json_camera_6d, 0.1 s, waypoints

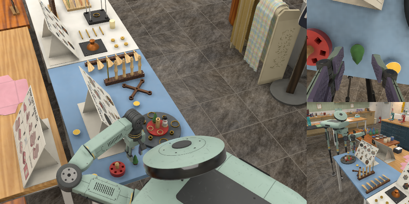R -87 248 1695, -2 72 69, 84 -37 40, 46. Base. Camera 1430, 2 -72 -70
{"arm": {"position": [-0.087, 0.248, 1.695], "rotation": [-0.543, -0.592, 0.596, 0.839, -0.365, 0.403], "gripper": 0.046}, "base": [0.000, 0.000, 0.000]}

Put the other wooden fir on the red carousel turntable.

{"arm": {"position": [-0.087, 0.263, 1.708], "rotation": [-0.548, -0.590, 0.592, 0.836, -0.369, 0.406], "gripper": 0.046}, "base": [0.000, 0.000, -0.001]}
